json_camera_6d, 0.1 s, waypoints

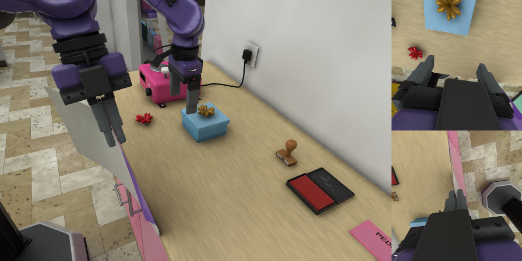R -131 8 407, 19 89 41, -89 34 -32, 6. L -36 -85 697, -7 79 60, 47 56 -68, 94. Camera 517, 7 -79 -60
{"right": {"position": [-0.131, 0.008, 0.407], "rotation": [0.420, 0.302, -0.856, -0.887, 0.337, -0.317], "gripper": 0.006}, "left": {"position": [-0.036, -0.085, 0.697], "rotation": [0.881, -0.235, 0.410, 0.468, 0.562, -0.682], "gripper": 0.094}}

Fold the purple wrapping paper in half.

{"right": {"position": [-0.131, 0.009, 0.406], "rotation": [0.420, 0.304, -0.855, -0.886, 0.343, -0.313], "gripper": 0.000}, "left": {"position": [-0.036, -0.085, 0.697], "rotation": [0.887, -0.234, 0.399, 0.458, 0.562, -0.689], "gripper": 0.094}}
